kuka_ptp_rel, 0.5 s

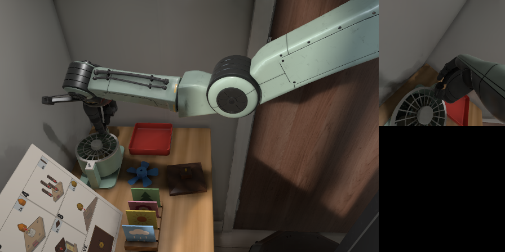R joints 11 47 45 -35 -80 75, 766 -243 863, 0 1 -100, 13 -99 -1, 26, tips 20 34 149, 31 79 150, 8 79 150, -14 48 79. Torso joints 661. Base. Camera 468 411 1426, 3 -76 -65, -100 -4 0

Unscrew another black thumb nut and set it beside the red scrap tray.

PTP_REL {A1 0.03, A2 -0.39, A3 0.70, A4 0.04, A5 -0.25, A6 -0.22}
GRIP(11.8)
SET_thumb({thumb_x 0.8, thumb_y 7.7, thumb_z 0.0})
SET_index({index_x 0.0, index_y -8.8, index_z 0.1})
SET_middle({middle_x 0.0, middle_y -7.8, middle_z 0.1})
